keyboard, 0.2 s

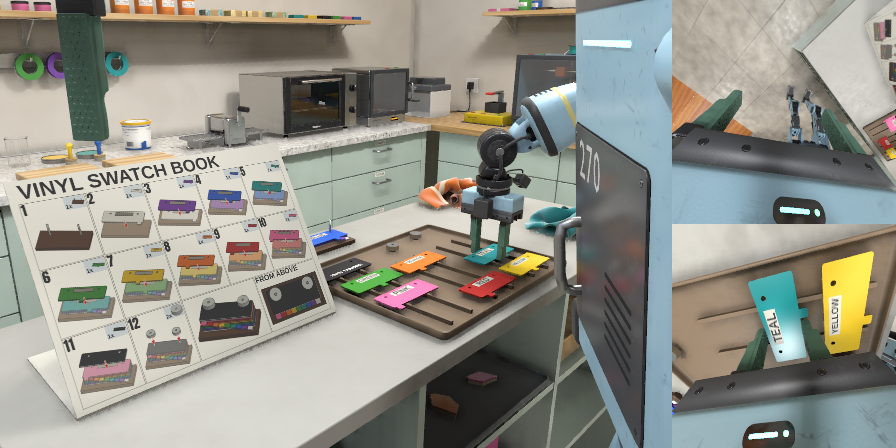R 307 409 1106, 0 100 0, 72 0 -69, 47. L -166 49 307, 0 100 0, 19 0 98, 110. Base. Camera 434, 0 30 95, 100 0 0

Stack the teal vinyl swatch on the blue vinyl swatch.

R> x10
